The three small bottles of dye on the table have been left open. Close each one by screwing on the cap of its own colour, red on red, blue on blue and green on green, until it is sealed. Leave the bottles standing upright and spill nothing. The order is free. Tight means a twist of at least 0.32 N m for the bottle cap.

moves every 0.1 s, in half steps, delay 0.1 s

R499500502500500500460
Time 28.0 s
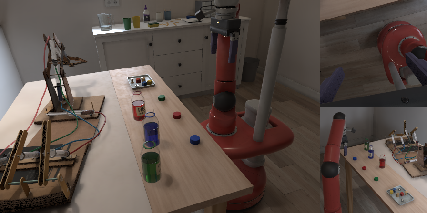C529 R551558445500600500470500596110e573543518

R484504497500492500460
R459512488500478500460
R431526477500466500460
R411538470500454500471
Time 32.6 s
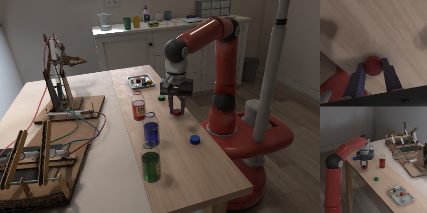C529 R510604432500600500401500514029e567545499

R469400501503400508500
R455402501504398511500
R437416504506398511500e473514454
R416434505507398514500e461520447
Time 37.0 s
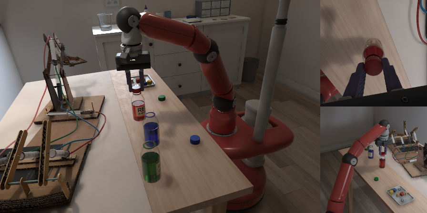C529 R475581432500600500400500502029e541559474

R498516499500618500500e517502482
R498516499500620500500e512504484
R498516499500620500500
R498516499500620500500
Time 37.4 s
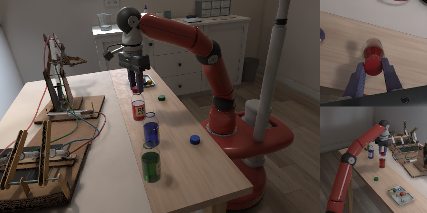C529 R475581432500600500439500579029e543560471

R499516497500618500500
R497516497500618500500
R496516498501620498500
R496514498501618498500e506512477
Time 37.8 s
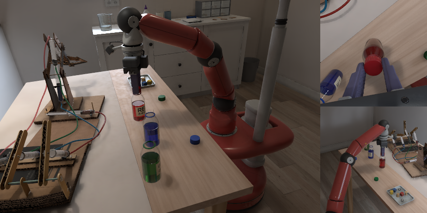C529 R475581432500600500523500597029e544561469

R496514498500606500500e509512476
R498512499502588501500
R499506502500554500500
R498498504500520500514
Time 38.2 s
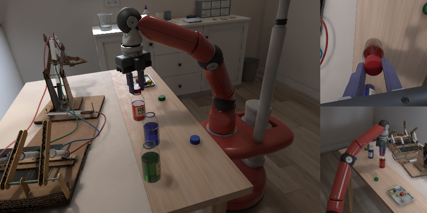C529 R475581432500600500581500559029e544563466

R500496504
hold
hold
hold
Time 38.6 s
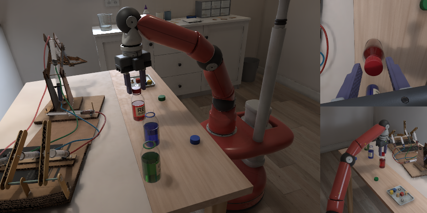C529 R475581432500600500583500555043e544563466

R502492501
R501484503e479500512
R498484504501500498500e467496529
R499482506e465492537
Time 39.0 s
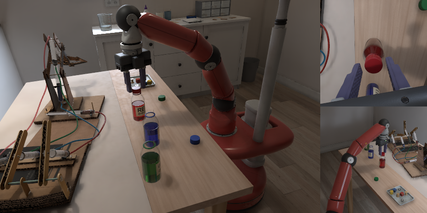C529 R475579432500600500583500556043e542563467

R500482504499500502500e477492531
R503486503499500502472e487496518
R504496502e495500506
R502506501
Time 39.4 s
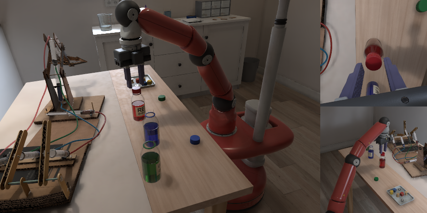C529 R475576432500600500583500556029e537562474

R500512500
R500518500
R500522500500504500500
R498530499500508500500
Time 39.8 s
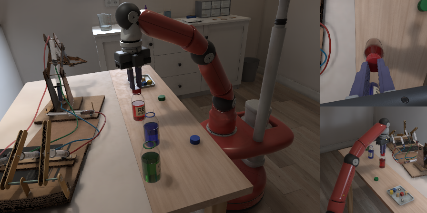C529 R475578432499600500583500555015e539560474

R497538497501518498500
R495544496502530496500
R494546495502546496500
R494548495503560495500
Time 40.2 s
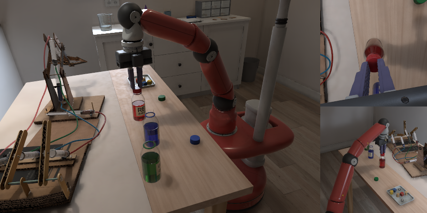C529 R475578432498600499592502540015e540559475

R494548495503566495500
R492546494503566495500
R494546493501560494500
R494546493500552496500
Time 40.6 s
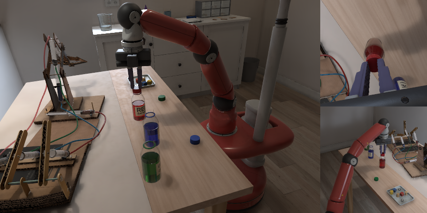C529 R475578433498600499600502494015e540560473

R493546492502536496500
R493546490
R493546490502506496500
hold
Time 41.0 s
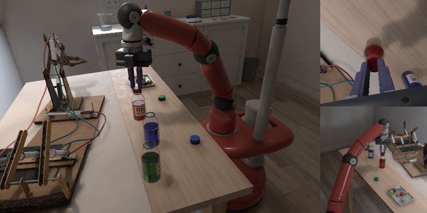C529 R475578433498600500597502475015e541561473

hold
R495536491
R495524491
R497516492
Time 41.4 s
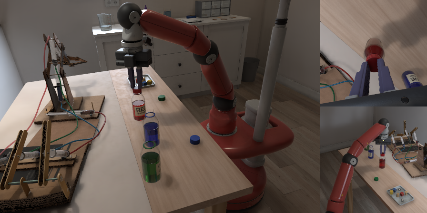C529 R475578433499600500597501474015e540561473

R498508495
R499502497
R499502497499500497500e488502503
R501500498e479500517
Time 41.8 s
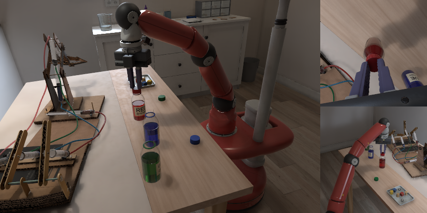C529 R475578432500600501597500474015e539562472

R502490501e473496529
R504480500497490503540e481492531
R507476494493466510540e502484523
R513482482492438512540e516484512
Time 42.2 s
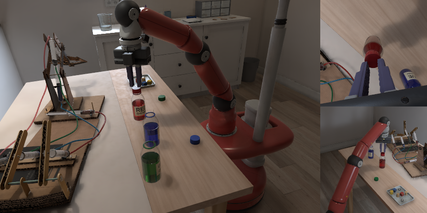C529 R475575431499600499598501480023e534562477

R520490467496414509540
R521498459500400509527
R523502455500396509500
R524500458500396509500
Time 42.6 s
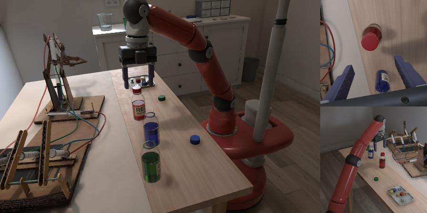C529 R479573423494600495589508545072e537560478

R526498459501396512500
R526498459500396513500
R526498459502394514500
R524500458503394517500
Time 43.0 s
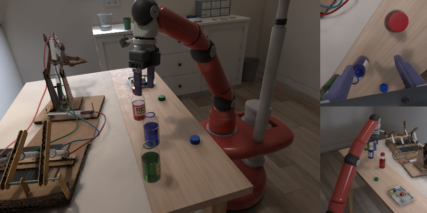C529 R484573413491599490529513595072e539559477

R522502457503396517500
R522500457502400521500
R521500459500406524500
R520500465500416524500
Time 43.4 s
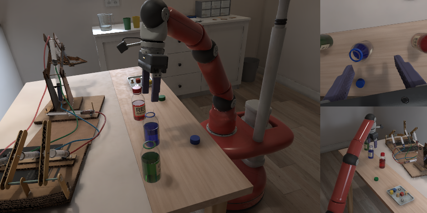C529 R489574403487598483452509587072e541559475

R514504475500436520500
R509506486500456515500
R506502496
hold
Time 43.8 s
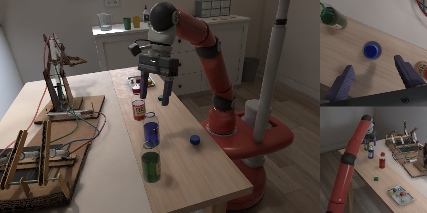C529 R491575398483596477419500559072e544556479

R500498500500500500500
hold
R501498503
R501504503
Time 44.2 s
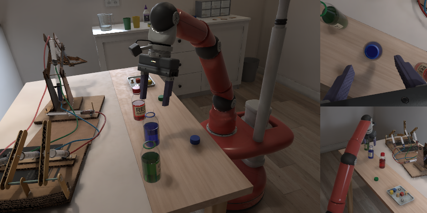C529 R491575398482596477419499559072e544556478

R499518497
R494536493
R488556488
R487566485
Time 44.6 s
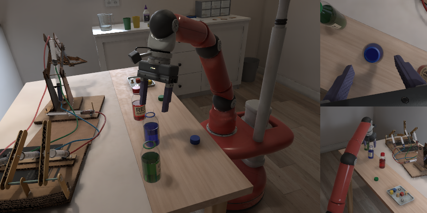C529 R490581397482596477419499559072e544556479

R489562486
R493546490
R495526496
R498512499
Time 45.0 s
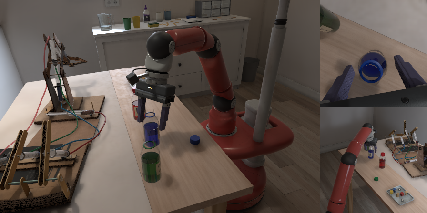C529 R488593393483596477419500559072e544556480

hold
hold
R501498503498500499460
R501498503498500499460
